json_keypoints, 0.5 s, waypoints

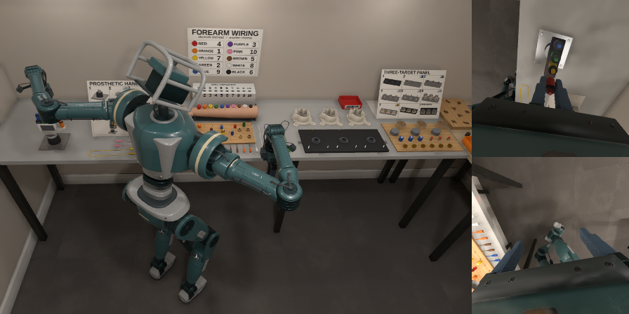R 290 -343 1022, 0 0 -100, -71 -70 0, 110. L -64 722 1018, 0 0 -100, 76 65 0, 17. Base. Camera -681 -781 2120, 60 38 -71, 58 -81 6
{"right": {"points": [289.9, -343.2, 1142.5, 336.2, -297.7, 1022.4, 243.6, -389.0, 1022.5]}, "left": {"points": [-63.5, 723.0, 1138.2, -49.7, 734.6, 1018.1, -77.7, 710.3, 1018.3]}, "base": [0.0, 0.0, 0.000]}

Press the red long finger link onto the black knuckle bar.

{"left": {"points": [-65.6, 724.4, 1116.7, -58.2, 730.6, 996.6, -73.4, 717.4, 996.7]}, "base": [-0.1, 0.2, 0.000]}
